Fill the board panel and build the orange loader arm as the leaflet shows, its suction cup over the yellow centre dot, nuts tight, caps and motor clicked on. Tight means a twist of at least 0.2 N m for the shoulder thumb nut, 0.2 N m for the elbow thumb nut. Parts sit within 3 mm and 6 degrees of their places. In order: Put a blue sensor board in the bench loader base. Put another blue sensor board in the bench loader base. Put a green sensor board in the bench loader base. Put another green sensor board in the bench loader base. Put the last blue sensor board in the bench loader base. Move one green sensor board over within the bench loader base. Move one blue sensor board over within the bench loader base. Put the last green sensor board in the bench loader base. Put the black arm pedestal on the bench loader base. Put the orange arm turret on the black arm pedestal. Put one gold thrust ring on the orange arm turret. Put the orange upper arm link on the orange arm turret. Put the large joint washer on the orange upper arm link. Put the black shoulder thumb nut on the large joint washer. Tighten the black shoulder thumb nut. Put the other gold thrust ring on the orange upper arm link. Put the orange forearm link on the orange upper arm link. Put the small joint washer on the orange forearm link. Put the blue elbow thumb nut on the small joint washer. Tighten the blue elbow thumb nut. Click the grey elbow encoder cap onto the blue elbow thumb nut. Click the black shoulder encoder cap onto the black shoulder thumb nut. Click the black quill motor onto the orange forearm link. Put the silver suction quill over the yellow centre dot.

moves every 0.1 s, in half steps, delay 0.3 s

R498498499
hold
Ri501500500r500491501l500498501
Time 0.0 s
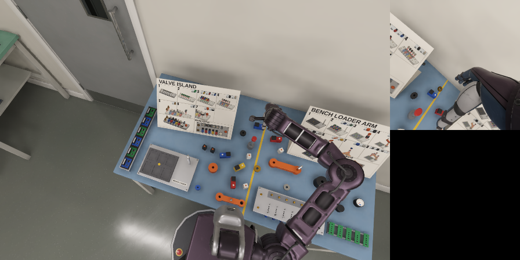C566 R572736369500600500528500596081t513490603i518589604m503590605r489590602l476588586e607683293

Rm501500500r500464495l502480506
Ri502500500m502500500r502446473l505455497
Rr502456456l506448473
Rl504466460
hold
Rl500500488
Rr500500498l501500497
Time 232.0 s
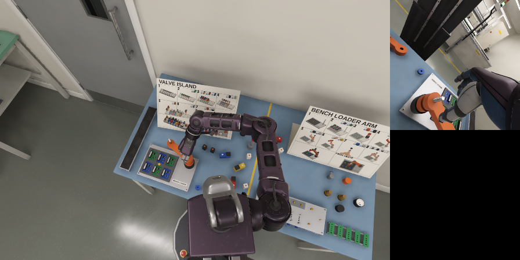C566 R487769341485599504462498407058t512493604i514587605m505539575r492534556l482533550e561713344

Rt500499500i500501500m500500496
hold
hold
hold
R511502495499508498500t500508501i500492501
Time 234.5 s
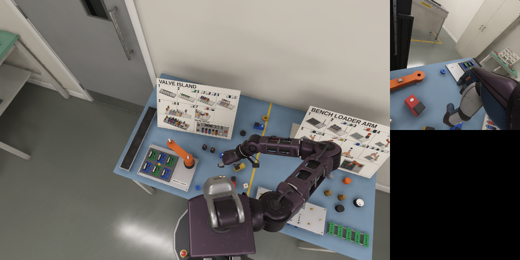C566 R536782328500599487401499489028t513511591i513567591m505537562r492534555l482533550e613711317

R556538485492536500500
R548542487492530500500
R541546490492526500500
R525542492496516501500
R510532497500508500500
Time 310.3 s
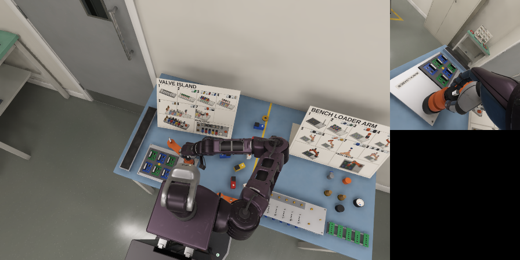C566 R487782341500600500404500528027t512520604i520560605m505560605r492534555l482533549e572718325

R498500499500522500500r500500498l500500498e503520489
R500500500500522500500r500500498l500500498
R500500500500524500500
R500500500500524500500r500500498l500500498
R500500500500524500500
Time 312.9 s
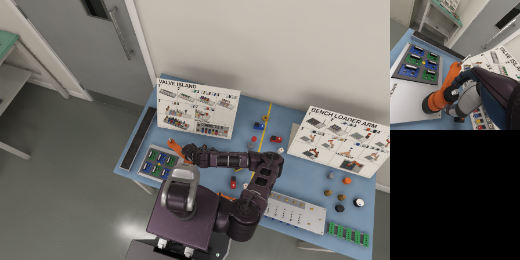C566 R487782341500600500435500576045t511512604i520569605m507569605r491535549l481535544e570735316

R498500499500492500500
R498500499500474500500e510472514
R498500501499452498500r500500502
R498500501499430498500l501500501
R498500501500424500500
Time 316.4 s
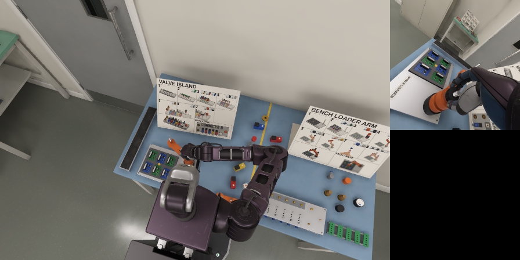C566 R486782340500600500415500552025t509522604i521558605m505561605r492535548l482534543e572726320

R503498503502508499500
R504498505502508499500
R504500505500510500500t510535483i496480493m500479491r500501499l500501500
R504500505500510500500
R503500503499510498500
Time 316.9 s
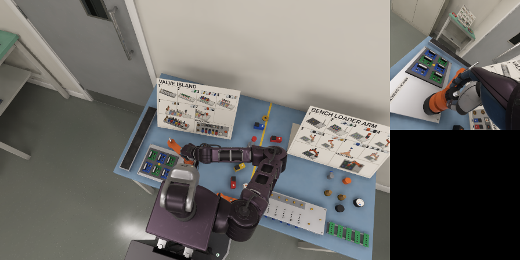C566 R486782340500600500418500558025t510522604i521558605m505561605r492535548l482534543e572727320

R503498503501510498500
R503498503502510499500
R503500503500510500500t511535483
R503500503500510500500
R503498503500510500500
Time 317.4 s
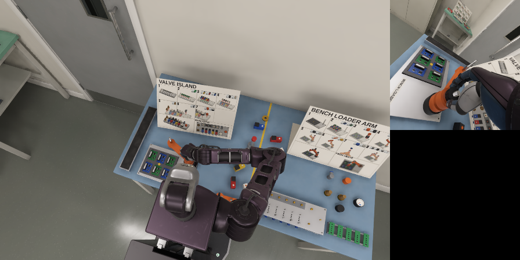C566 R486782340500600500423500564025t510522604i521558605m508561605r492536547l482535543e571730319

R503498503501510498500
R503500503499510498500
R505500503500510500500
hold
Rt511535483m497478491
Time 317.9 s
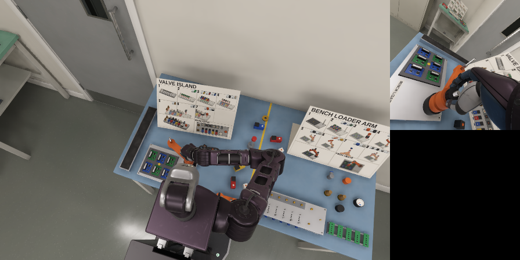C566 R486782340500600500428500569025t512522604i521557605m508561605r492536547l482535543e571732318

R500500500500500500500
hold
hold
hold
hold
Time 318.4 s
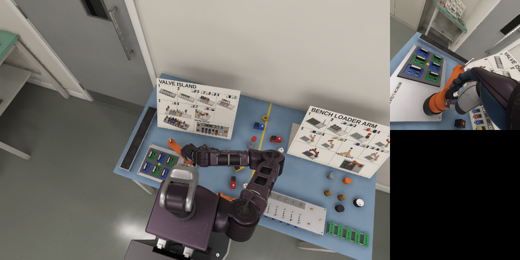C566 R486782340499600500429500570025t513522604i520557605m506561605r492536547l482535543e571732318

R500500500500500500500
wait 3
Rt507526490i498486496m498485494
Rt502508498i499496499m499495499
Rt500499500i500501500m500501500
Rt500497500i500503500m501503500
Rt501494500i500505500m501505500
Rt501486500i499513500m500512500r500500501l500500502
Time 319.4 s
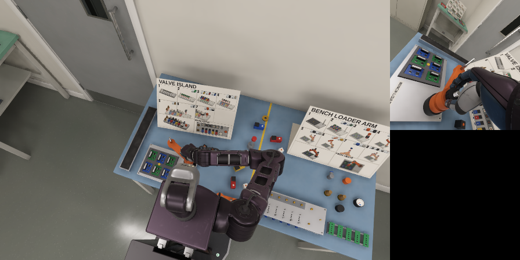C566 R486782340499600500428499569025t513521604i520557605m505561605r492536547l482535543e571732318

R498500499t500489500m499509499r500498505l500498504
Rt499494500i500506500m499503500r500499504l501497504
Rm499498500r500498506l501499504
hold
R498496499i500499500r500499504l500500502
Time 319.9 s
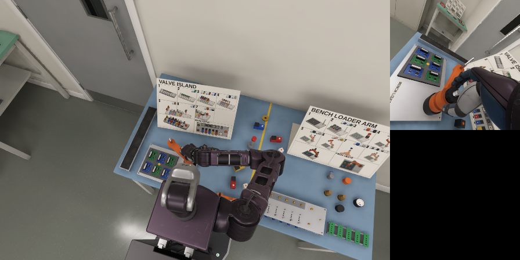C566 R486782340499600500429500570049t513509604i520570606m506572606r492536548l481535545e571732317

R498480501
R501464502499502498500l500500501
R500452500
R498452499501500498500
R498462499
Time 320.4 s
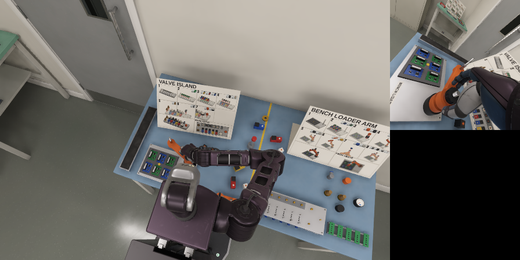C566 R486780340499600500429500570049t513509604i520570605m505570606r492534555l482533549e571730319

R498476499
R498488501
hold
hold
hold
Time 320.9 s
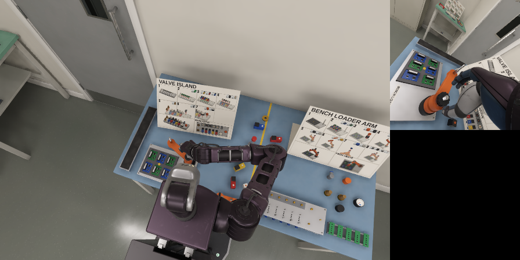C566 R486770340500600500429500570049t513509604i520570605m505570606r492534556l482533550e571726321

Ri499501500m500498499
R498500499t500495501i498506501m499487495
Rt500488501i495513500m499472480
Rt500484499i495516498m500470465
Rt500486498i495513498m501481464
Ri497507498
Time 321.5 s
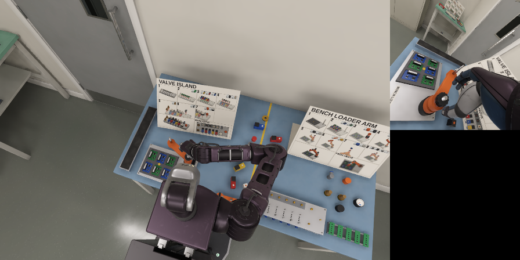C566 R486770340500600500429500570050t512503605i518576606m504556599r492534556l482533550e571726321

Rm500499491
Rm500500497
hold
hold
hold
hold
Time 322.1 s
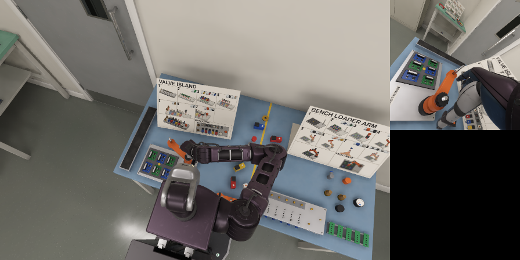C566 R486770340500600500429500570061t512489603i513589604m505537562r492534556l482533550e571726321

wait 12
R518500511499508502500t500507501i499492500
R541500523495516504500t500511498i499484492
R567500536494524506500t500513494i500483488
R582500544492530509500t500513488i501490488e564480455
R592502549493534511500e564478449
R593502551493536512500e558478449
R592502549493536512500t500501500i500498500
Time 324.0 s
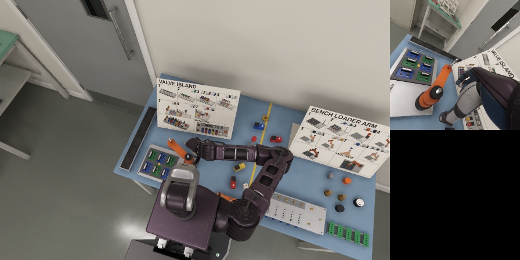C566 R494770344498600497436500577042t513500602i512572598m505537562r492534556l482533550e577725317

R592502549495536512500t500505500i500494499m500500498r500500498l500500499
R594502549495536512500t500501498i500499500m500499500r499500500l500500501
R594502549496536514500i500502500r500500501
R595502551498536513500m500500501r500500501
R594502549500536513500
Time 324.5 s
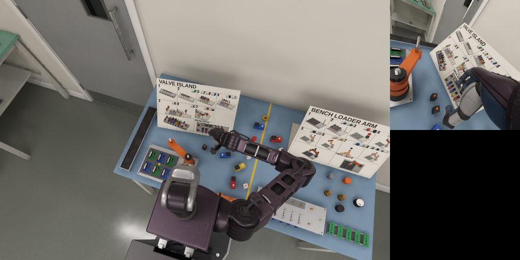C566 R518771357485599494463500593030t513509593i513567591m505537562r492534555l482533549e592720304

R594502549500536513500
R594502549500536513500
R592502547500534513500e509490489
R589504546502534512500e506490494
R579504541503530510500
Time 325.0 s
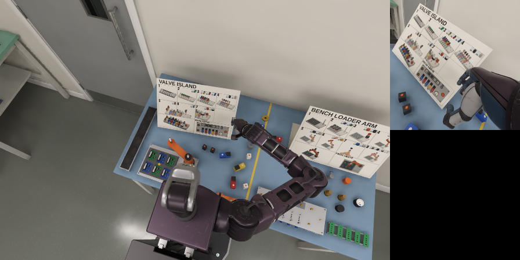C566 R545771372470595499498500600031t513510591i513569591m505537562r492534556l482533550e598717295

R564502533502526508500
R545502524502520506500
R527502515503512503500
R512502507502506501500
hold
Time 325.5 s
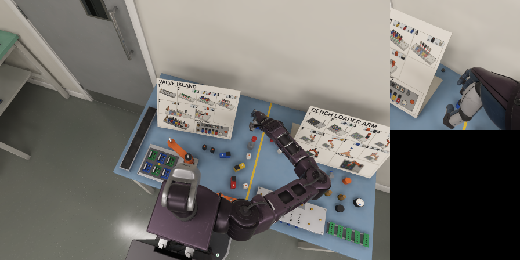C566 R566772383462592509524501597031t513510591i513569591m505537562r492534556l482533550e599716294

hold
hold
hold
hold
hold
hold
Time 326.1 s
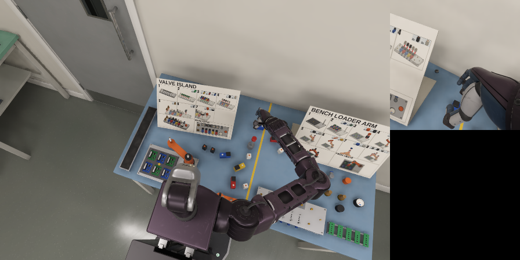C566 R568773384461591511527500596031t513510591i513569591m505537562r492534556l482533550e598716294

R498498499 B504498500
B514493499
B528486498
B540479498
B546476498
B548475497
B544477497
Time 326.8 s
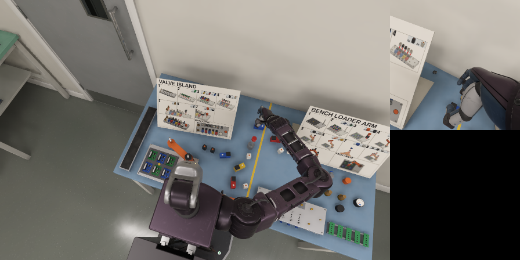C566 R574772389462592512528499596031t513510591i513569591m505537562r492534556l482533550e607716302

B534482498
B520490499
hold
hold
hold
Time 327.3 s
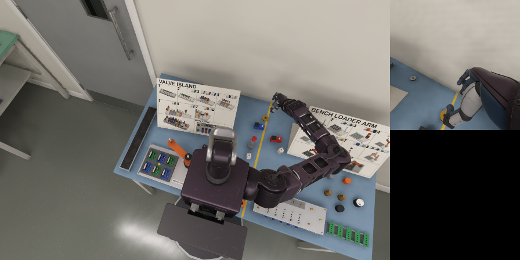C566 R594773409461591511529500596031t513510591i513569591m505537562r492534556l482533550e623716318

R498500501
hold
hold
hold
hold
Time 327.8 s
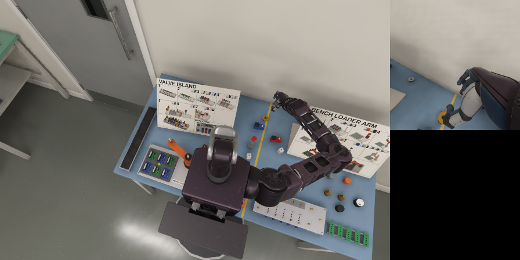C566 R593772408461592512529500596031t513510591i513569591m505537562r492534556l482533550e623716318

hold
hold
hold
R498506499e500506500
R498518499e500520500
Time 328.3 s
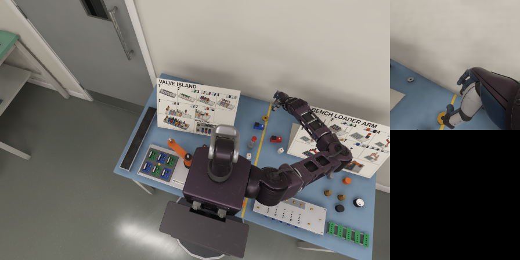C566 R593772408461591512529500596031t513510591i513569591m505537562r492534556l482533550e623716318

R498534499e500536500
R498548499e500546500
R498556499e498550501
R498550499e498548501
R498542499e500542500
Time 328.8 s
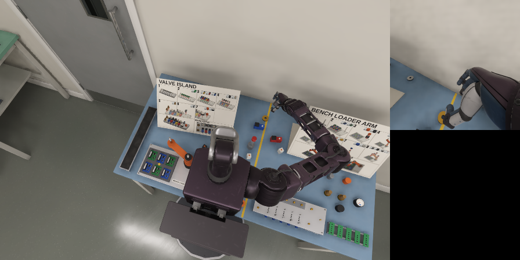C566 R593776408461592512529500596031t513510591i513569591m505537562r492534556l482533550e623720318

R498536499e502540499
R498540501e502542499
R498546499e500548500
R498542499e499546498
R498530499e501536498
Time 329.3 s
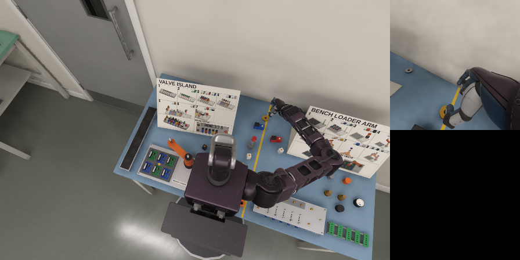C566 R593790408461591512529500596031t513510591i513569591m505537562r492534556l482533550e622734318

Re504522499
hold
hold
R498500499
hold
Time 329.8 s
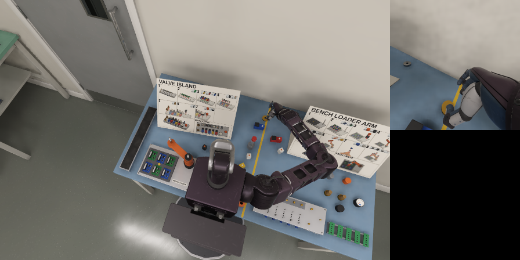C566 R593798408461591512529500596031t513510591i513569591m505537562r492534556l482533550e623742318

hold
R498520499
R499540498
R499552498
R499554498
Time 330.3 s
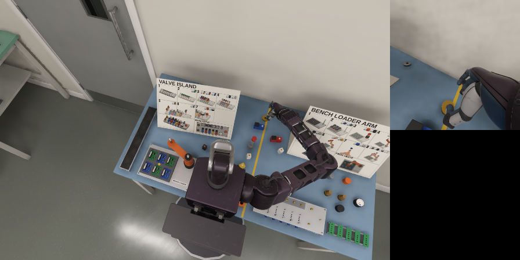C566 R593798408461591512529500596031t513510591i513569591m505537562r492534556l482533550e623742318

R498556499
R498554499
R498542499
R498528499500500500500
R498514501
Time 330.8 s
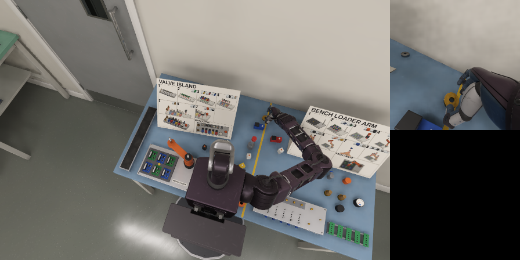C566 R594812408461591512528500596031t513510591i513569591m505537562r492534556l482533550e619749320

hold
hold
Rt500503500i500495500
Rt500505500
Ri500495500
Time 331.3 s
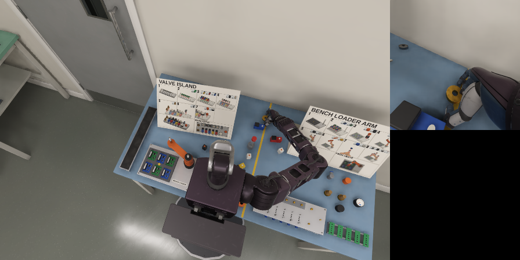C566 R594816408461591512528500596031t513510591i513569591m505537562r492534556l482533550e618751320

Rt500506500i501495500
Ri501495500
Rt500505500i501495500
Rt500504500i501495500
Ri500497500
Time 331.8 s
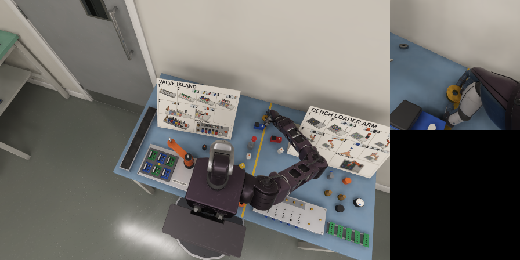C566 R593817408461591511528500596025t514512591i514562591m505537562r492534556l482533550e618751320

Rt499500500i500499500l501500499
R498502499t499503499i500497498m500500498r500500498l501500498
Rt499504499i500495498m500500497
Ri501494498r500500497l500500498
Rt499505499m500500497l500500498
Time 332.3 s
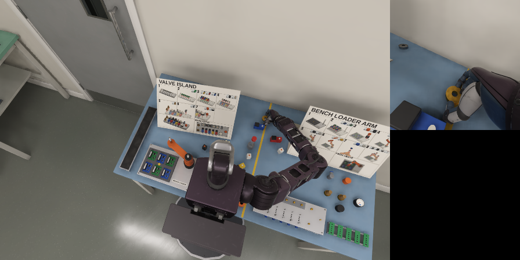C566 R593817408461591512528500596021t514515590i514559591m505537562r492534555l482533550e618751320

Rr500500498
Rm500500497r500500498l501500498
Rr500500498
R498490501
R498470501m501500498r500500498l500500498
R489442497t499502499m501500498r500500498
R476420491t499500499i500496499r500501498e522464483
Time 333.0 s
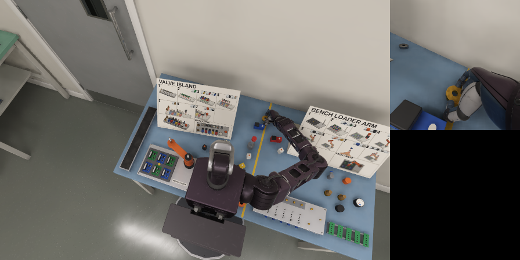C566 R593817408461591511528500596019t514516591i514559591m505537556r492533551l483533546e618751320

R463408482t500501499i501495499r500501500l500501500e523460485
R451412477t500502499i501494498r500502500
R439418472t500503499l500501500
R432422470t500504499i501494498r499501499
R426426468i501493498m500501499l500501499
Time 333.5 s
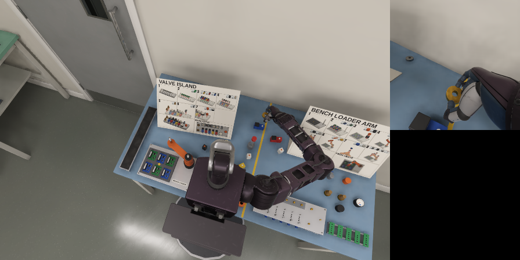C566 R588800406461591512529500596019t514516591i514559592m506537554r492534549l482534544e623743317

R423430467r500501498
R421436466l500500499
R422438465
R428446470
R436456474e490486530
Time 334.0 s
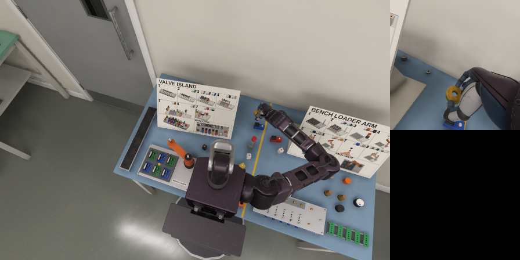C566 R571781398461591512529500596019t514517591i514559592m506538554r492536548l482535544e624740318

R450468480
R466478485
R481486491
R490494495
R495498497
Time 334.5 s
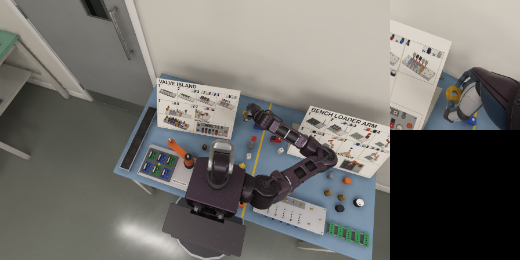C566 R556770391461591512529500596019t514517591i514559592m506538553r492536547l482535543e621737324

hold
hold
B498502500
B491506500
B482513500
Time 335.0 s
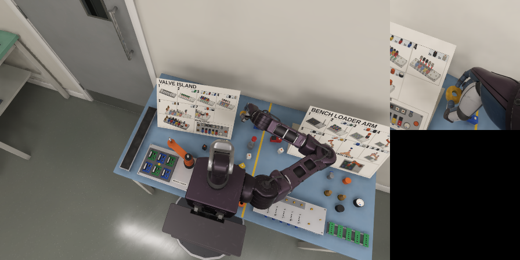C566 R554769390461591512528500596019t514517591i514559592m506538553r492536547l482535543e621737325

B473520500
B465526500
Rt500503499i500494498 B458531499
Rt500501499i500496499r499500501 B453535499
Rm500499502r500499502l501500501 B450538500
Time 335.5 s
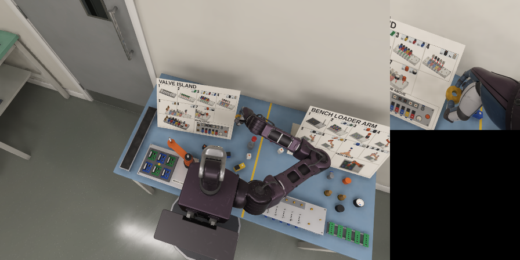C566 R543769382461591511528500596019t514517591i514559592m506538553r492536547l482535543e610737317

Rl501499502 B447539500
Rt500501499m499499503r500499502 B447539499
R498498499 B449538499
B453535500
Rt500502499i501495498 B457531500
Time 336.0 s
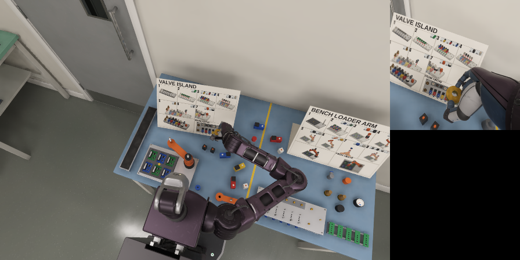C566 R516769362461591512529500596019t514516591i514559592m506537556r492535549l482534545e583737296

Rt500503499i501494498m500501499 B464527500
Rt500501499i501496498 B472521500
B481514500
Rm500500501 B490507500
Rl500500501
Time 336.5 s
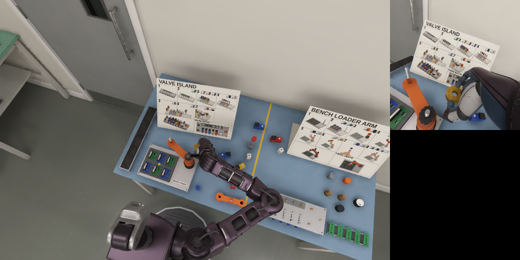C566 R495768345461591512529500596019t514516591i514559592m505537556r492535550l482534545e561737280

hold
hold
hold
hold
hold
